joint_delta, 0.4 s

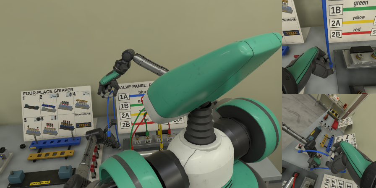R joints 88 18 -55 68 82 -83 -12, 576 -4 1196, -3 2 -100, 52 85 0, 0, tips 19 44 107, 19 59 108, 6 45 63, -10 43 56, -22 42 51. L joints 53 16 -52 63 61 -51 27, 597 -22 891, -22 -48 -85, -96 24 11, 13, tips 15 -28 124, 15 -66 126, 7 -44 74, -10 -40 66, -22 -39 59. Torso joints 325. Base. Camera -285 346 1673, 76 -46 -45, -54 -84 -6

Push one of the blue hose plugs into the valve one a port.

Rt500507495i501493496m500500500r500500500l500500500 L498503500508498499505494t499496500i500506500m500500500r500500500l500500500 B500500500
